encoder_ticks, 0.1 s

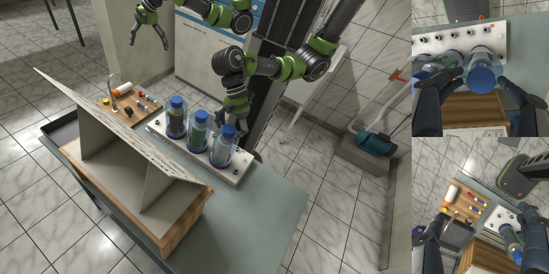R joints 36 -19 134 -11 -76 -165, 319 -420 304, 0 0 -100, -61 79 0, 126, tips 0 -75 145, 12 74 146, -12 74 146. L joints -30 1 102 -41 -112 -85, 433 96 233, 0 0 -100, 19 98 0, 60, tips 0 39 145, 12 -38 147, -12 -38 147. Torso joints 844. Base. Camera 907 275 750, -57 -32 -76, -60 79 12
2460,1834,3569,1928,1179,169,126,0,-75,145,12,74,146,-12,74,146,1709,2065,3213,1581,771,1086,60,0,39,145,12,-38,147,-12,-38,147,844,0,0,2048

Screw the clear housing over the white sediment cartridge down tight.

2460,1835,3569,1928,1179,169,126,0,-75,145,12,74,146,-12,74,146,1711,2064,3212,1581,771,1085,54,0,34,146,12,-33,147,-12,-33,147,844,0,0,2048
